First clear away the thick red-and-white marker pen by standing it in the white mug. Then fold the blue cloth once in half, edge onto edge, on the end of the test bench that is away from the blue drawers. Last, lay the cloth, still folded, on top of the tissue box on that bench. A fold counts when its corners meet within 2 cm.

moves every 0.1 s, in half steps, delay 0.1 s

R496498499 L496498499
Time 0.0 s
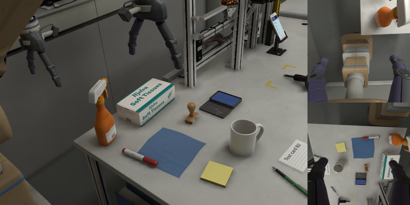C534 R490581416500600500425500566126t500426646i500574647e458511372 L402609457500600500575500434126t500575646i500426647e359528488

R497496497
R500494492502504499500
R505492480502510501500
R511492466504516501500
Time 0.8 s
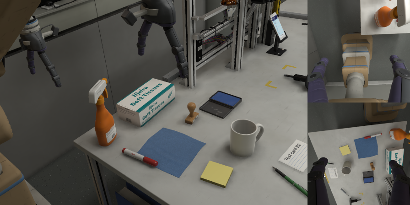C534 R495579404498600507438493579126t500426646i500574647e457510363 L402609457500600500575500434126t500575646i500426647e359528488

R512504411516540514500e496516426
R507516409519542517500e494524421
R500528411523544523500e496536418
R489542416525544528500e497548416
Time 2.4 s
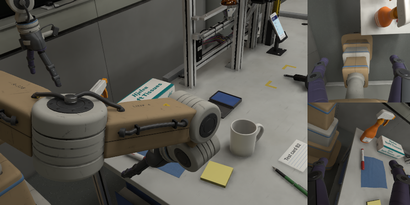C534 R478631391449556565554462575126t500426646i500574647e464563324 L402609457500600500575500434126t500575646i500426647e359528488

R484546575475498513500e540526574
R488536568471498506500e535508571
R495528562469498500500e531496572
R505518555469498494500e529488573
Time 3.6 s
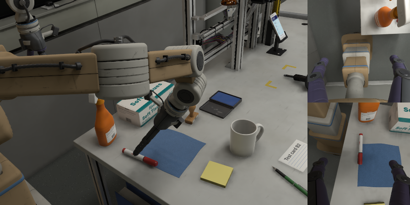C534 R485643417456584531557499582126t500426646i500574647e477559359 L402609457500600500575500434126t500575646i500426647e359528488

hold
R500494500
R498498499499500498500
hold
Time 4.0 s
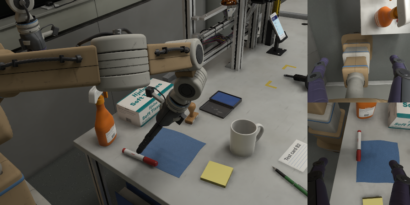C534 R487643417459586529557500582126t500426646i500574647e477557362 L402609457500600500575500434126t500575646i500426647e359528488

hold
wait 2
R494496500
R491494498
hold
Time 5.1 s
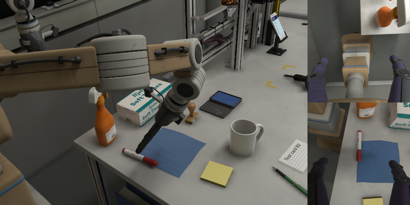C534 R486643417459587529557500582126t500428646i500571647e477557361 L402609457500600500575500434126t500575646i500426647e359528488

R491526505t500508499i500490499
R491528505t500506500i500489500
R489526505t500505500i500489500
R489528505t500506500i500488500
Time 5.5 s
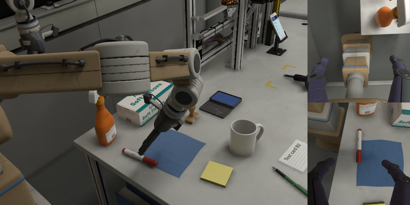C534 R485649418459587528557500582098t500442646i500556647e478561362 L402609457500600500575500434126t500575646i500426647e359528488

R489528505t500507500i500489500
R491526505t500508500i500489500
R491526505t500508500i500488500
R491528505t500508500i500488500
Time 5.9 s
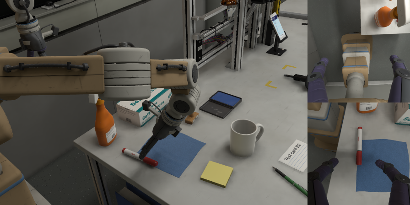C534 R483656419459587528557500582076t500450646i500542647e478564364 L402609457500600500575500434126t500575646i500426647e359528488

R489528505t500508500i500495500
R491526505t500508500i500495500
R491526505t500511500
R491526505t500503500i500492499
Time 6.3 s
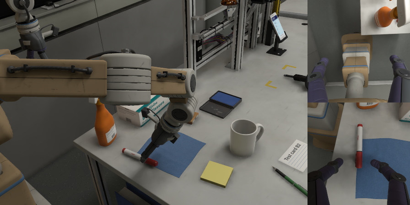C534 R482662420459587528557500582056t500460646i500533647e478568366 L402609457500600500575500434126t500575646i500426647e359528488

R489526505t500513497i500478494
R491526505t500505499i500495499
R493520504t500502500i500507501
R492510502
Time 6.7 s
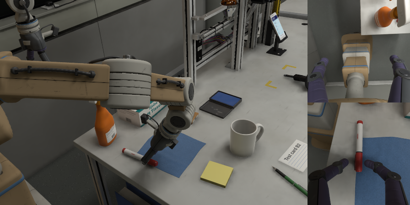C534 R480668422459587528557500582029t500472645i500518644e477572368 L402609457500600500575500434126t500575646i500426647e359528488

Rt500498501
hold
hold
R498498501
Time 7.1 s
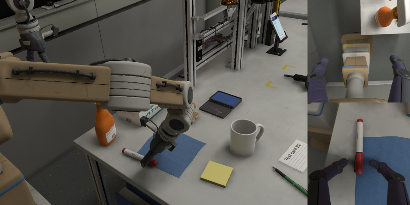C534 R480670422459587529557500582044t500469646i500530646e477573368 L402609457500600500575500434126t500575646i500426647e359528488

R498502501
R498504499
R498506499
R496506499
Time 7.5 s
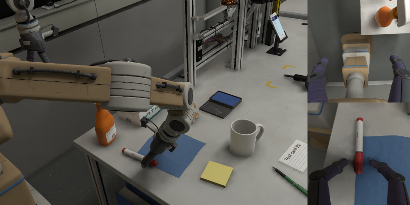C534 R480671422459587529557500582045t500469646i500530646e477574369 L402609457500600500575500434126t500575646i500426647e359528488

R496506501
R496506501
R498508499
R496506499
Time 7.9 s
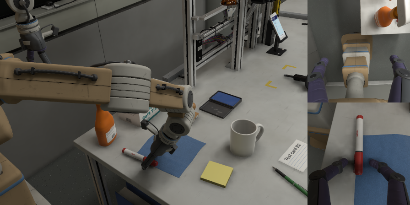C534 R480673422459587529557500582045t500469646i500530646e477575370 L402609457500600500575500434126t500575646i500426647e359528488

R496506499
R496496499
hold
hold
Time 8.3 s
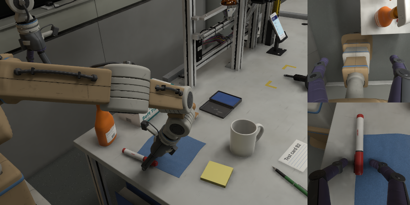C534 R480674422459587528557500582045t500469646i500530646e476576370 L402610457500600500575500434126t500575646i500426647e359528488

hold
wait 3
R498494501
hold
hold
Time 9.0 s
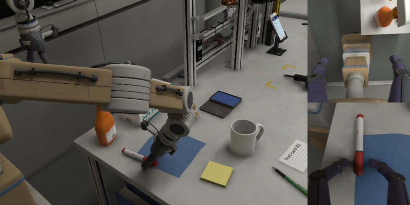C534 R480674422459587529557500582045t500469646i500530646e476576370 L402609457500600500575500434126t500575646i500426647e359528488

R496496499
hold
Rt500505500i500495500
hold
Rt500505500
Rt500505500i500496500
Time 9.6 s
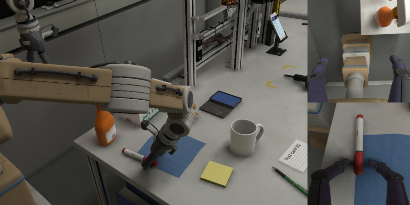C534 R480673422459587529557500582037t500473646i500526646e476575370 L402609457500600500575500434126t500575646i500426647e359528488

Rt500505500i500496500
Rt500505500i500496500
Rt500505500i500496500
Rt500505500i500496500
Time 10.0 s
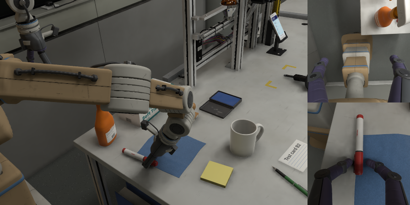C534 R480673422459587529557500582026t500479646i500522646e476575370 L402609457500600500575500434126t500575646i500426647e359528488

Rt500505500i500496500
Rt500505500i500496500
Rt500505500i500496500
Rt500501500i500499500
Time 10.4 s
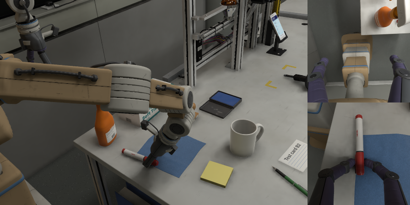C534 R480673422459587529557500582017t500485646i500519647e476575370 L402609457500600500575500434126t500575646i500426647e359528488

Rt500511495i500482493
Rt500522488i500467482
Rt500529482i500459473
Ri500461475
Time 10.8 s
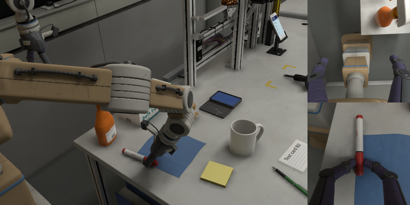C534 R480673422459587529557500582011t500487645i500515645e476575370 L402609457500600500575500434126t500575646i500426647e359528488

Rt500529483i500460475
hold
Rt500528484
R496494499
R496482499
R498466499
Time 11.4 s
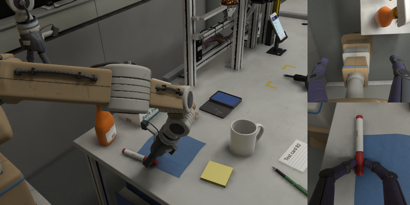C534 R480673422459587529557500582011t500488645i500515645e476575370 L402609457500600500575500434126t500575646i500426647e359528488

R498444501
R498426501
R506408500499498496500
R517400501497496490500
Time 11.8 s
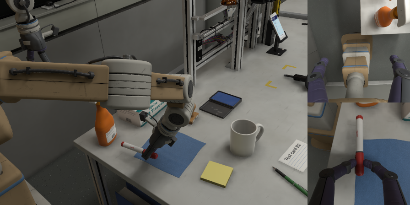C534 R480664422460587529557499582011t500488645i500515645e477570366 L402609457500600500575500434126t500575646i500426647e359528488

R533400505495492483500
R548408507491488476500
R557426511489484470500e499442542
R563440511491484467500e496446545
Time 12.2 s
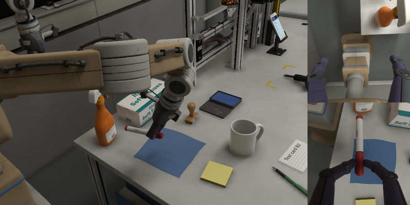C534 R487645423469592525553495585011t500488645i500515645e478558364 L402609457500600500575500434126t500575646i500426647e359528488

R563452509490484465500e494458545
R563456509490484465500
R563458509490484465500
R563460509490484465500
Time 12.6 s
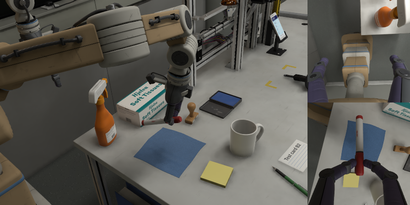C534 R501635425489598517541489591011t500488645i500515645e477549372 L402610457500600500575500434126t500575646i500426647e359528488

R561462510490484465500
R563462509490484463500
R563466509492484463500
R560470508492484465500
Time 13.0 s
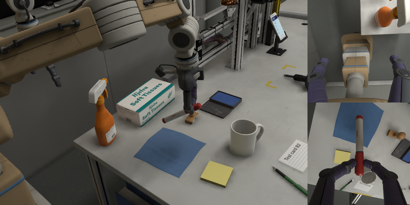C534 R516627427511599510527487595011t500488645i500515645e475544378 L402609457500600500575500434126t500575646i500426647e359528488

R562474507492484465500
R563478509492484465500e500512523
R563482509490484465500e501520518
R560488508490484465500e502524516
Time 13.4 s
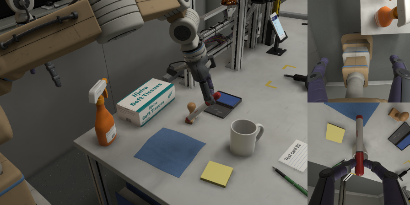C534 R530622429533594508513487598011t500488645i500515645e474543382 L402609457500600500575500434126t500575646i500426647e359528488

R560490508492484465500e505528511
R561492510494484462500e508534506
R562494507492486463500
R558498506493486467500
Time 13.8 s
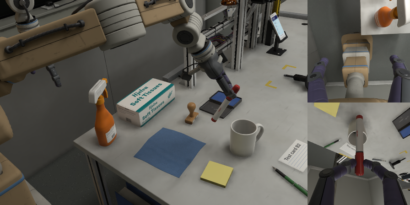C534 R544620431554584508499492600010t500488645i500515645e475548383 L402609457500600500575500434126t500575646i500426647e359528488

R552498506494486471500
R543498506494488473500
R530498504496490480500
R519498501498494486500e502522501
